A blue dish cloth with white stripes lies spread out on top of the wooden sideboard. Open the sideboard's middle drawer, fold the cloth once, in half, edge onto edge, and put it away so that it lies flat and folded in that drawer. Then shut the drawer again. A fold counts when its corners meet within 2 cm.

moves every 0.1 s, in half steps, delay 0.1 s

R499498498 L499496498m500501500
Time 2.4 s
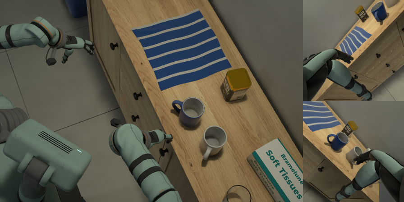C565 R519804357500600500591500541081t513490603i518589604m503590605e527746279 L456807434500600500409500459080t513510603i518411604m503410605e366791424

R503496488 L504514495505508497500t500494501i500506501m500506500
R509494476 L509542492512520495500t500489501i500511501m500512500
R513494469 L512558489516526494500t500489501i500512501m500512500
R513494464 L514564487519528493500t500488500i500511500m500512500
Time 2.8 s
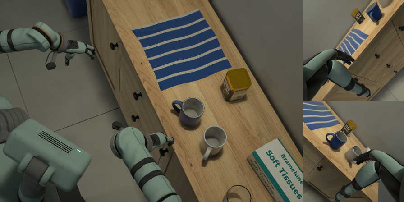C565 R520804354500600500591500541081t513490603i518589604m503590605e528746277 L458814434502600506405504469071t513503605i518420606m503419605e366795423

R513494464 L514564487519530493500t500495500i500502500m500501500
R514494467 L514562487519530493500t500483500i500510500m500505500
R514494467 L514562489517528492500t500497500i500503500m500503500
R514492467 L514564489517528492500t500490500i500506500m500505500e504574474
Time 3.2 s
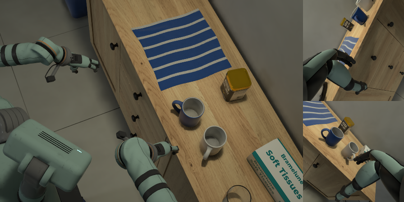C565 R524803346500600500591500541081t513490603i518589604m503590605e530745269 L462829432510598518401512492050t513490605i518429606m504426605e364809420

R514492467 L514562487519528493500t500505500i500498500m500501500
R514494467 L514562487519530493500
R514494467 L514564489517530492500
R512494466 L514564489517528492500
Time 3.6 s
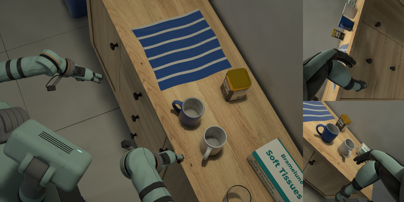C565 R527802339500600500591500541081t513490603i518589604m503590605e531746261 L466844430521594528403517517050t513492605i518429606m504428605e365824413

R512494466 L513562491519528493500e509552463
R514494467 L513562491519530493500e510546465
R514494467 L512564489519530493500
R514494467 L513564491519528493500
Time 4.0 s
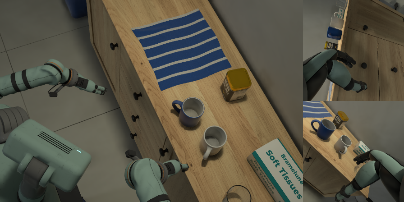C565 R530801332500600500591500541081t513490603i518589604m503590605e531746252 L469859429533588534410518540052t513493605i518428606m504428605e366835405

R514494467 L513564491518528495500
R514494467 L513564491518528495500e517526486
R512494466 L513562491519528493500e519528485
R512494466 L513562491519530493500e522528490
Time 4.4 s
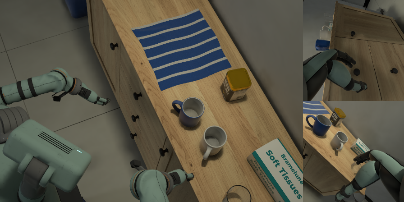C565 R534801325500600500591500541081t513490603i518589604m503590605e530747244 L473874427545581538422515561052t513493605i518428606m504428605e368841400

R514494467 L512564493519530493500e526526491
R513494469 L512564493519528493500e529526492
R514492467 L513564491518528495500e532528491
R514494467 L513564491518530495500
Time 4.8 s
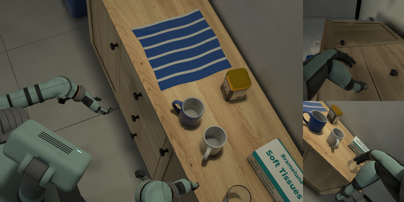C565 R537800318500600500591500541081t513490603i518589604m503590605e528749236 L477889426558573537439510578052t513493605i518428606m504428605e374847397

R514494467 L515562492519530493500
R512494466 L514564494519528493500
R507496475 L508546494514520496500
R503496488 L501516496
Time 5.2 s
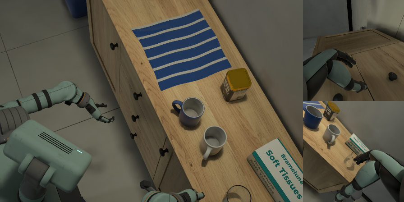C565 R540799311500600500591500541081t513490603i518589604m503590605e526751227 L481904424569565532457501590052t513493605i518428606m504428605e382854395

L498500499
L500496500500500500500
R498498499
hold
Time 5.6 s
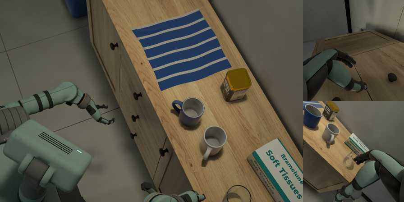C565 R541799311500600500591500541081t513490603i518589604m503590605e525751226 L481905424570564531459500591052t513493605i518428606m504428605e384854395

hold
hold
R497494497 L496494499
hold
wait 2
